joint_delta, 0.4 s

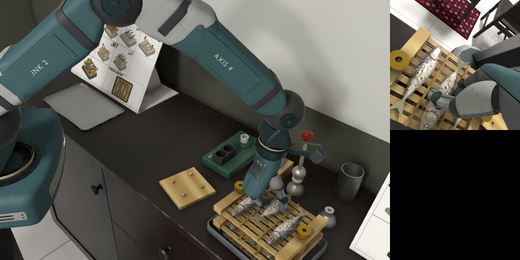R joints 6 43 90 55 151, 602 -50 959, 43 26 -87, -81 -32 -49, 0, tips 55 43 117, 22 49 120, 5 40 64. Torso joints 708. Base. Camera 343 -625 1597, 12 79 -60, 99 -15 1

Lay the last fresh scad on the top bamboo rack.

R498497514479507500t489511499i500498499m500500500 B500500500
